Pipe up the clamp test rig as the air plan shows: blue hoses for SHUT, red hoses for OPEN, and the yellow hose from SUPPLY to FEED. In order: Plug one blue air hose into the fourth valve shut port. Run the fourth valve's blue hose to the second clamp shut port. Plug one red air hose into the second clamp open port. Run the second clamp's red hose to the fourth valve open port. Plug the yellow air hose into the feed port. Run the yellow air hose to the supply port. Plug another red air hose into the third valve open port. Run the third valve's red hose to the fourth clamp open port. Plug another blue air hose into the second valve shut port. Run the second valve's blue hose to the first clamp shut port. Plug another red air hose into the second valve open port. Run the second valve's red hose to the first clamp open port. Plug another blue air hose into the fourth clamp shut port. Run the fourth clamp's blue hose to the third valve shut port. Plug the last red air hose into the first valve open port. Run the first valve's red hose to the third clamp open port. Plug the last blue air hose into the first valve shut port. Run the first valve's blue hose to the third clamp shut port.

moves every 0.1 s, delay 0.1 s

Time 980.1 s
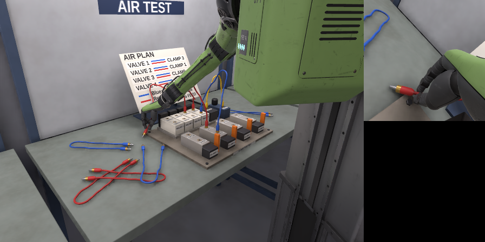C523 R462618512486599506408485535000t520538625i522557626m506533591r488573622e539524479

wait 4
Rr499490500
Rr499484495
Rr500484495
Rr501485494
Rr502488496
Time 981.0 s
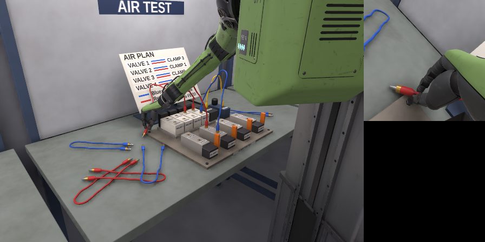C523 R462618512486599506408485535000t520538625i522557626m506533591r487557618e539524479

Rr502489496
hold
hold
hold
hold
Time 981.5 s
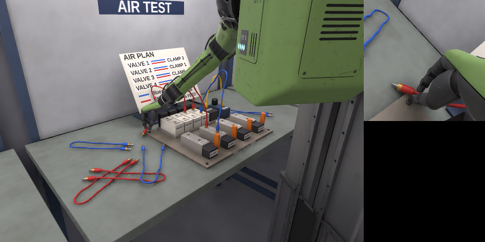C523 R462618512486599506408485535000t520538625i522557626m506533591r489546614e539524479

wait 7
R500498500
R500492500e500492500
R500484499e500484500
R500477499e499476501
R501472499e498471503
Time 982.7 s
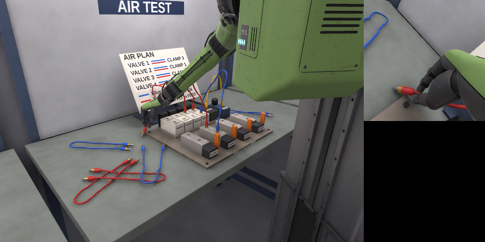C523 R462614512486599506408485535000t520538625i522557626m506533591r489545614e539520479

R501473499e498471503
R501476499e499476501
R501477500e500478500
R501478500e500479500
R501481499e502484498
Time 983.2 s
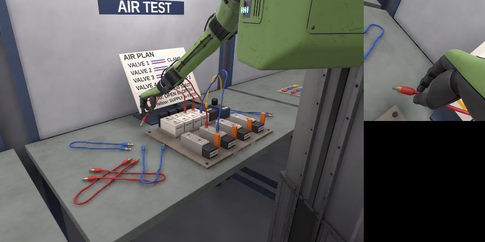C523 R462601512487599506408486535000t520538625i522557626m506533591r489545614e538506480

R501489499
hold
hold
hold
hold
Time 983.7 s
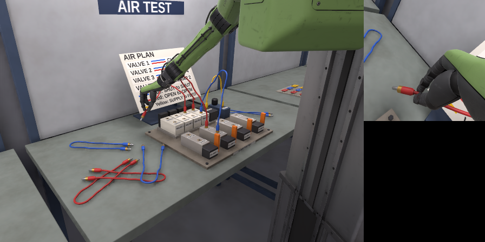C523 R462596512487599506408485535000t520538625i522557626m506533591r489545614e539501479

hold
hold
hold
hold
hold
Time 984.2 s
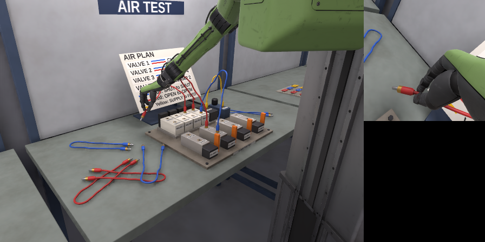C523 R462596512487599506408485535000t520538625i522557626m506533591r489545614e539501479

hold
hold
hold
hold
hold
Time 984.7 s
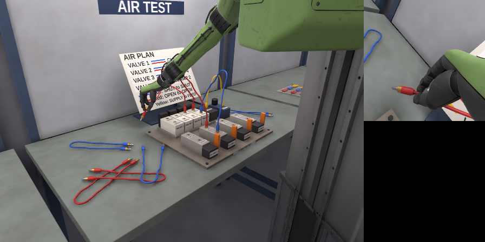C523 R462596512487599506408485535000t520538625i522557626m506533591r489545614e539501479

R500498499501499500500
R499497499501497500500
R499497499501496500500
R499497499501495499500
R499496499502494499500
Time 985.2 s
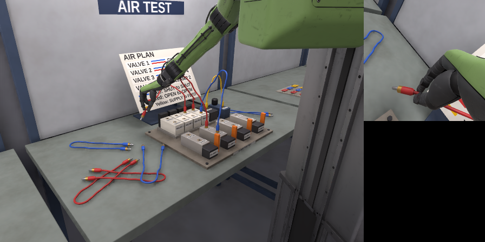C523 R462595512486599507406485532000t520538625i522557626m506533591r489545614e539501479

R499496499502492499500
R500495499502491499500
R501494499502490498500
R501493498503488498500
R501493498503487498500
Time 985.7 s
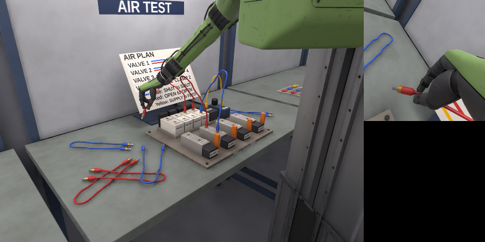C523 R462592512487599508402486517000t520538625i522557626m506533591r489545614e538498480

R501493498503487498500
R502493498503486498500
R502493498503486498500
R502493498503486499500
R501492498503486499500
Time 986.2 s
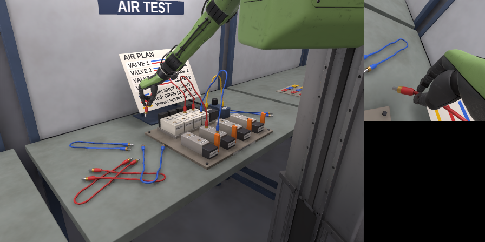C523 R463589511488599511401489490000t520538625i522557626m506533591r489545614e535493482

R502492497503486499500
R502493497502486499500
R502492498503486500500
R502492498503486500500
R502491498503486500500
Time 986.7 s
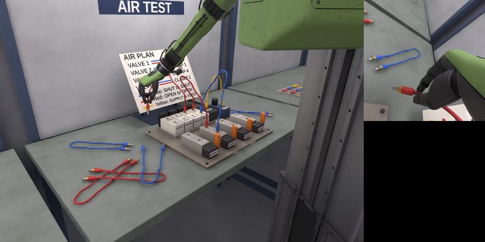C523 R464585510486598514407492464000t520538625i522557627m506533591r489545614e532489483

R502491498502486500500
R502491498502486501500
R502492498503486501500
R502492499503486501500
R502491499502486502500
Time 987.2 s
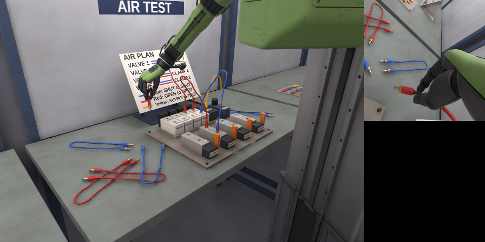C523 R465580509481597515420493440000t520538625i522557627m506533591r489544613e530486483

R503491499502486503500
R503491498503487503500
R503491498503487503500
R503490499503486503500
R503491499502486504500
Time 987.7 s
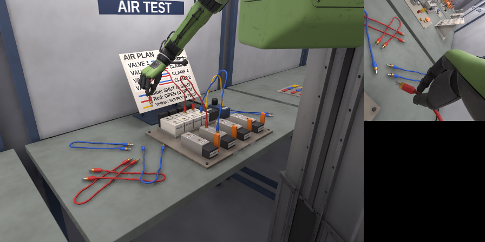C523 R466575509472595513439493421000t520537625i522557627m506533591r489544613e528484483

R503491500502487505500
R503491500503487505500
R503490500503487505500
R504490499503488506500
R504491500503488506500
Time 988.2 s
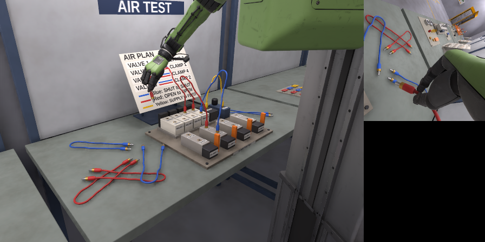C523 R467570509461591509461493408000t520537625i522557627m506533591r489544613e527483484

R505491500503488506500
R505491501503488507500
R505490502504488507500
R506490502504489508500
R506490502504489508500
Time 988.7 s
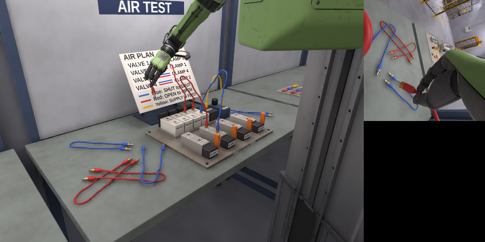C523 R469565509448585504485495401000t520537625i522557627m506533591r489544613e527483484

R507491502503489508500
R507491503503489508500
R506491504504490509500
R507491504504491509500
R507492503504491508500
